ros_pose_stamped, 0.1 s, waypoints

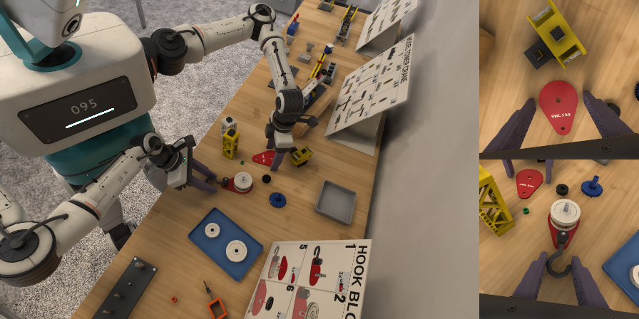R 297 207 19, 33 51 -79, 84 -54 0, 42. L 329 439 15, 0 0 -100, 84 -54 0, 84. Base. Camera 617 3 725, -40 39 -83, 61 79 8
right_pose: {position: {x: 0.2971, y: 0.2072, z: 0.0194}, orientation: {x: -0.832, y: -0.453, z: -0.280, w: 0.154}}
right_gripper: {position: 0.0422}
left_pose: {position: {x: 0.3287, y: 0.4390, z: 0.0153}, orientation: {x: -0.879, y: -0.477, z: 0.000, w: 0.001}}
left_gripper: {position: 0.0841}
base: {forward: 0.0000, left: 0.0000, turn_left: 0.000}

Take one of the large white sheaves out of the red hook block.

right_pose: {position: {x: 0.2969, y: 0.2071, z: 0.0199}, orientation: {x: -0.832, y: -0.453, z: -0.280, w: 0.154}}
right_gripper: {position: 0.0343}
left_pose: {position: {x: 0.3304, y: 0.4375, z: 0.0529}, orientation: {x: -0.878, y: -0.478, z: -0.001, w: 0.001}}
